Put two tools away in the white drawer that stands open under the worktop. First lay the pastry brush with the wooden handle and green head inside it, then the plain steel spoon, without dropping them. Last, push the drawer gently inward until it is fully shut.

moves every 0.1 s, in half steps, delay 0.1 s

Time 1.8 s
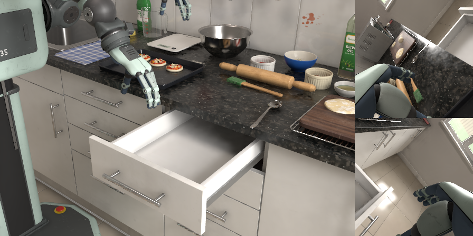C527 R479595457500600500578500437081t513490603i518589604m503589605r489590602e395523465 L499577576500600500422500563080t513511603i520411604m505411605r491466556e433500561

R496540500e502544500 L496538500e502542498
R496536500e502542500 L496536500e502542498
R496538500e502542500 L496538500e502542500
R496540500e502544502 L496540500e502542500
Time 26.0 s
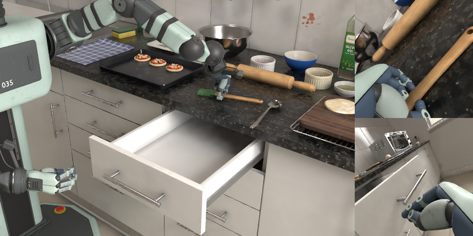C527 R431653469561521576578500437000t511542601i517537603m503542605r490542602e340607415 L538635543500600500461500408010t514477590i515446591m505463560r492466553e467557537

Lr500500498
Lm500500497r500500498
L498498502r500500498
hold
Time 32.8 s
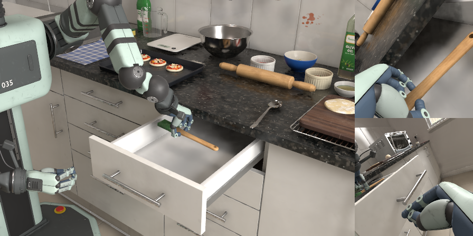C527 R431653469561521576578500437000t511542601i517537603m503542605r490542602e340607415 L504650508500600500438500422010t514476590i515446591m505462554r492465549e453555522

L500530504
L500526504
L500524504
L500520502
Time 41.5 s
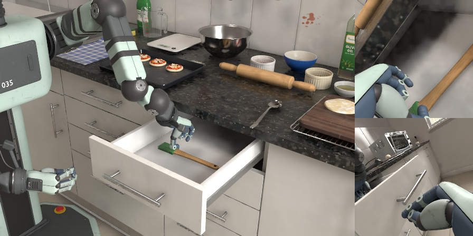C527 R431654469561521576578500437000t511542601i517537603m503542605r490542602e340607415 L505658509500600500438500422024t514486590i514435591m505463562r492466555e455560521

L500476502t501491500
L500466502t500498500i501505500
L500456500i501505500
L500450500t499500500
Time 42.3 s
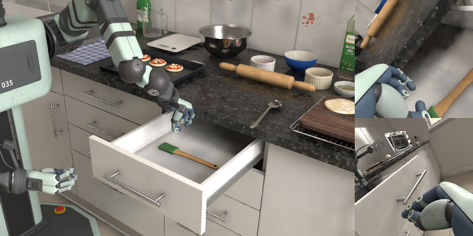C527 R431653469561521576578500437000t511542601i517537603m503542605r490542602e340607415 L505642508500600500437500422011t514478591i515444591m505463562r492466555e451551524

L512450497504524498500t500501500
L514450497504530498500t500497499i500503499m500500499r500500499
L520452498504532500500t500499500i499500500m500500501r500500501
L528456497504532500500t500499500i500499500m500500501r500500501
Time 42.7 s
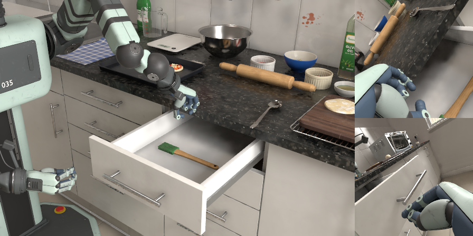C527 R431654469561521576578500437000t511542601i517537603m503542605r490542602e340607415 L507632507501600502425502434010t514477590i515446591m505463562r492466555e446544527

L534462497504534498500r500500501
L538466497504534498500
L542470500504532498500r500500499
L546474500504532498500
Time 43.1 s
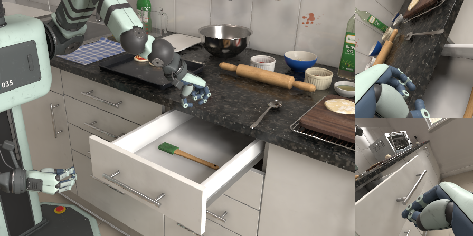C527 R431654469561521576578500437000t511542601i517537603m503542605r490542602e340607415 L514624506502600506411505455009t514476590i515445591m505464563r492466556e445540530

L548478502502534500500
L548482504502532500500
L548484506504532498500
L548488502504534498500
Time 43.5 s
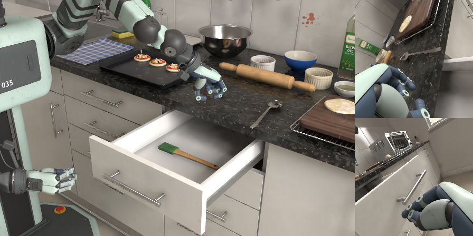C527 R431653469561521576578500437000t511542601i517537603m503542605r490542602e340607415 L525619506504600508403506477009t514476590i515445591m505464563r492466555e448539534

L550492505504532498500
L552494505504532498500
L552496507502532498500
L550500507502534498500
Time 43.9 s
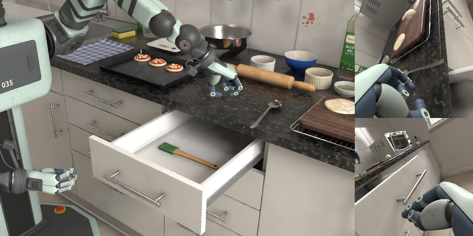C527 R431653469561521576578500437000t511542601i517537603m503542605r490542602e340607415 L536617506507599510400507502009t514476590i515445591m505464563r492466555e453541538

L549500509504532500500
L547502508504532500500
L547504508502532498500
L546508506502532498500
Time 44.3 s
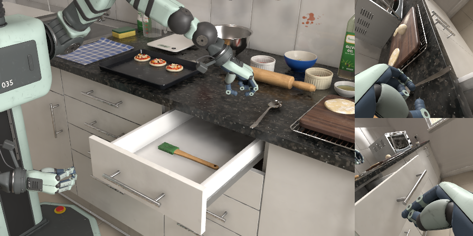C527 R431653469561521576578500437000t511542601i517537603m503542605r490542602e340607415 L547617508509599511404506526009t514476590i515445591m505464563r492466555e460545542

L545508508504530498500
L541508508504528500500
L535510509502526500500
L531514509502522498500
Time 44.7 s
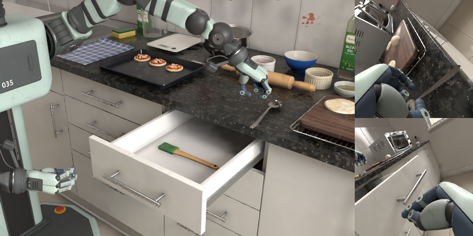C527 R431653469561521576578500437000t511542601i517537603m503542605r490542602e340607415 L557619509512599511412506547009t514476590i515445591m505464563r492466555e467551546

L527514509500516498500
L524514506500510500500
L517514508500504500500
L512512505
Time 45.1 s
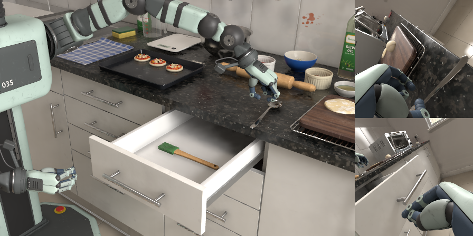C527 R431653469561521576578500437000t511542601i517537603m503542605r490542602e340607415 L563622510514598511418505558009t514476590i515445591m505464563r492466555e472559548

L506506503
L502504502
hold
hold
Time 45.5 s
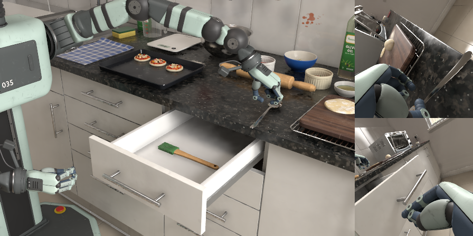C527 R431653469561521576578500437000t511542601i517537603m503542605r490542602e340607415 L566624511514598511419505558009t514476590i515445591m505464563r492466555e474562548

L498498502
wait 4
L496498500
hold
hold
hold
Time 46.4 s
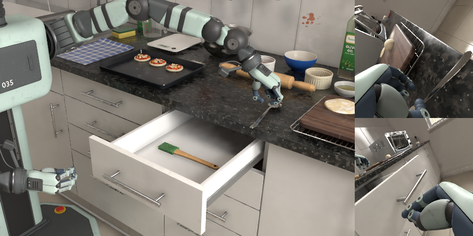C527 R431653469561521576578500437000t511542601i517537603m503542605r490542602e340607415 L565625511514598511419505558009t514476590i515445591m505464563r492466555e474562548

L500502504500502500500t500497500i500503500
L499504506t500498500i500502500m500500499
L501510506500502500500t500499500i500501500
L501512506500504500500t500501500
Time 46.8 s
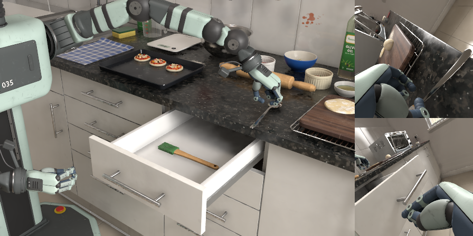C527 R432653469561521576578500437000t511542601i517537603m503542605r490542602e340607415 L566625511514598511419505559007t514475590i515447591m505464562r492466555e474563548

L501516506t500498499i500503499m500500499r500500499
L501516506500504500500t500499500i500501500m500500501r500500501
L502514504t500499500i500502500m500499500r500499500
L500512504500502500500t500500501i500500501m500500501r500500501
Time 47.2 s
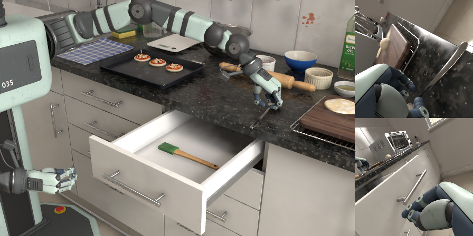C527 R432653469561521576578500437000t511542601i517537603m503542605r490542602e340607415 L567629512514598510421505561005t514474590i515448591m505464562r492466555e476565549

L500510504t500499500i500501500
L500508504t500500501i500499500
L500506504
hold
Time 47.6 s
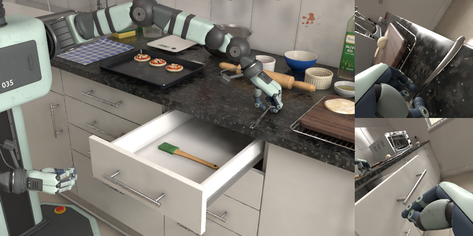C527 R432653469561521576578500437000t511542601i517537603m503542605r490542602e340607415 L567631513514598511421505561005t515474591i515448591m505464562r492466556e476567550

L498500502
Lt500500499
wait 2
L498498500t500497500i500503500
L500498498t500496500i500505500
hold
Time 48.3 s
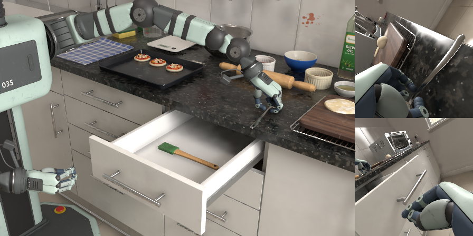C527 R431653469561521576578500437000t511542601i517537603m503542605r490542602e340607415 L568632513514598510421505561003t514472590i515449592m505464562r492466556e477568550

Lt500497500i501505500
Li501505500
Lt500497500i501505500
Lt500500499i500501499
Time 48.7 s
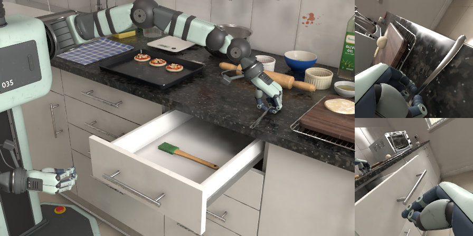C527 R432653469561521576578500437000t511542601i517537603m503542605r490542602e340607415 L568632512514598510421505561000t514470591i516454592m505464562r492466556e477568549

Lt500498498i500502498m500500498r500500498
Li500503497m500500497
Lt501496498i501504498r500500497
L498498502m500500497
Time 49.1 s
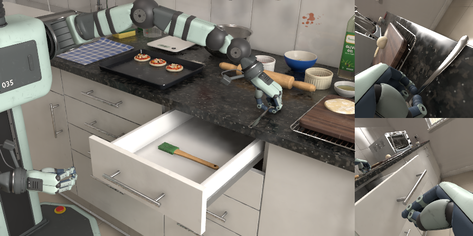C527 R432653469561521576578500437000t511542601i517537603m503542605r490542602e340607415 L568632512514598510421505561000t514469590i516455591m505464560r492466554e477568549

Lr500500498
Lm500500497r500500498
Lr500500498
Lm500500497r500500498
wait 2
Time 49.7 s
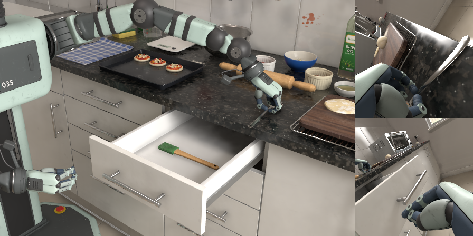C527 R432653469561521576578500437000t511542601i517537603m503542605r490542602e340607415 L568632512514598510421505561000t515469590i516455591m505463555r492466550e477568549

L496496502m500499499r500499499
L496494502
L496492500
L496490500r500499499
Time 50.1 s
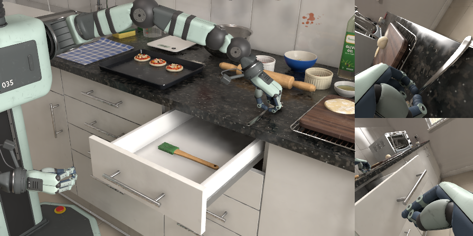C527 R432653469561521576578500437000t511542601i517537603m503542605r490542602e340607415 L568631512514598510421505561000t515469590i516455591m505463554r492465549e477568549

L498488502
L498488502
L498490502
L498492502
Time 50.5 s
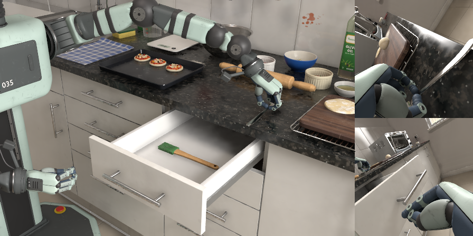C527 R432653469561521576578500437000t511542601i517537603m503542605r490542602e340607415 L568629512514598510421505561000t515468589i516455592m505463554r492464548e476567549

hold
hold
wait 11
L496494502
L496492502
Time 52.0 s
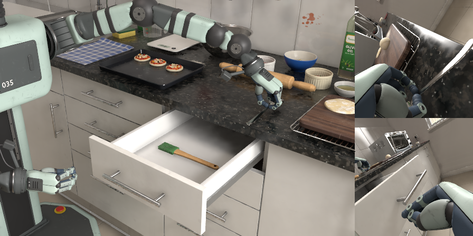C527 R432653469561521576578500437000t511542601i517537603m503542605r490542602e340607415 L568629512514598510421505561000t515468589i516455592m505463554r492464548e476567550

L494488501
L490486501
L484484499
L478484498
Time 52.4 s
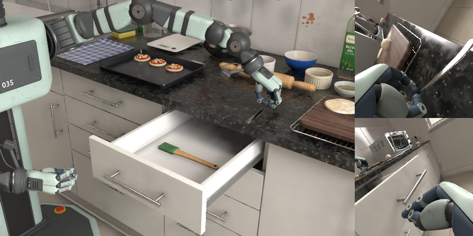C527 R432653469561521576578500437000t511542601i517537603m503542605r490542602e340607415 L567627512514598510421505561000t515468589i516455592m505463554r492464548e476565550

L472484495500492500500
L466486495500482500500
L463486491502476500500
L463488491502474500500
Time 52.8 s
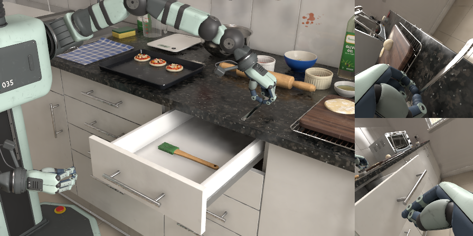C527 R432653469561521576578500437000t511542601i517537603m503542605r490542602e340607415 L562624511514598511418505556000t515468589i516455592m505463554r492464548e472557548

L461492490500474500500
L459496492500474500500
L458496494500472500500t501498500i500504497
L456496494500472500500
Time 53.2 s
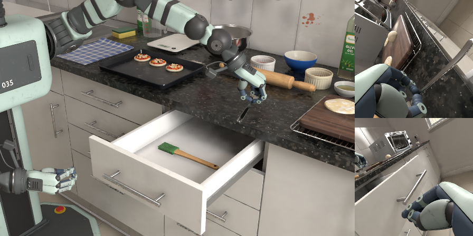C527 R431653469561521576578500437000t511542601i517537603m503542605r490542602e340607415 L554623509511598514408505540000t515468589i516455592m505463554r492464548e465551543

L457496492500472500500
L459496490500472500500
L461500490500474500500
L459500490500474500500
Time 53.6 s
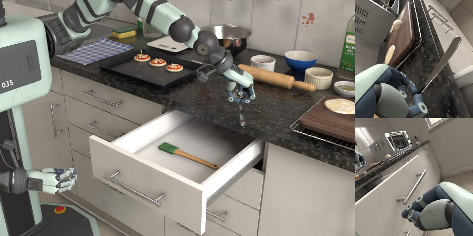C527 R431653469561521576578500437000t511542601i517537603m503542605r490542602e340607415 L545622507508598516402505520000t516469590i516456591m505463554r492464548e459547538

L459498492502472500500
L459500492502472500500
L461500490500472500500
L461500492500472500500
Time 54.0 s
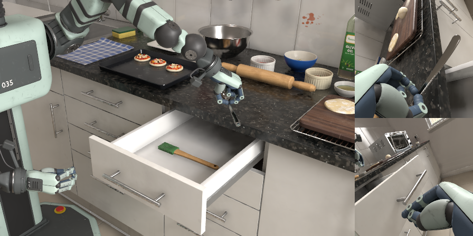C527 R431653469561521576578500437000t511542601i517537603m503542605r490542602e340607415 L536623505505598517400505500000t516469590i516456590m505463554r492464548e454546532

L459500492500472500500t499496498i500502499
L458502494500472500500
L458502494500472500500
L459504492500472500500
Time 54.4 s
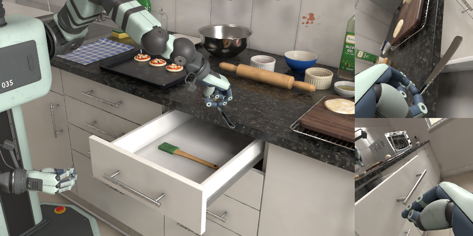C527 R431653469561521576578500437000t511542601i517537603m503542605r490542602e340607415 L528623503502598518402505479000t515469590i516456591m505463554r492464548e449547527

L459504492500472500500
L459506490500474500500
L461508492500474500500
L460512494500472500500
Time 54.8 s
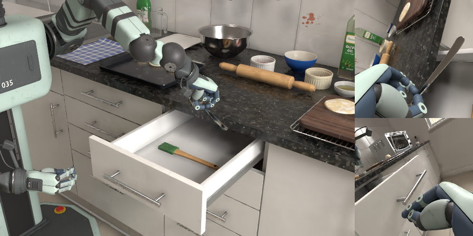C527 R431653469561521576578500437000t511542601i517537603m503542605r490542602e340607415 L519624501498598518409506460000t515469590i516456591m505463554r492464548e446549521

L460512494500472500500
L462514495500472500500
L464516495500472500500
L464520497500472502500
